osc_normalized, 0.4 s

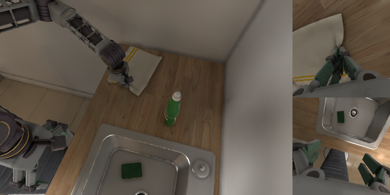R 506 32 1174, 0 0 -100, 0 -100 0, 112. L 535 450 928, 4 15 -99, -21 -97 -16, 3. Camera 754 14 1625, -11 48 -87, 97 25 2

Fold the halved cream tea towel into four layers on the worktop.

[0.003, 0.005, -0.001, 0.000, 0.000, 0.000, -1.00, 0.009, 0.040, 0.162, -0.074, 0.020, -0.004, 0.99]
